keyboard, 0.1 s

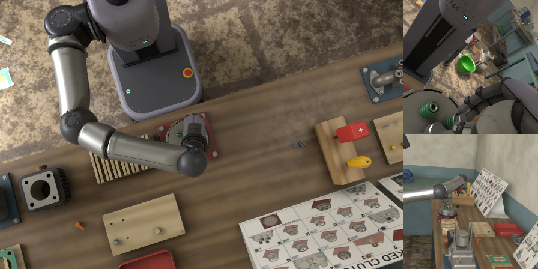R -28 1005 128, 1 100 1, 4 -1 100, 10, tips 13 28 104, 20 51 105, 5 50 105, -8 34 55. Base. Camera 1122, 0 99 11, 100 0 0

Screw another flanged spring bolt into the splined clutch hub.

> x4 thumb 0 -4 0 index 0 -1 0 middle 1 4 0
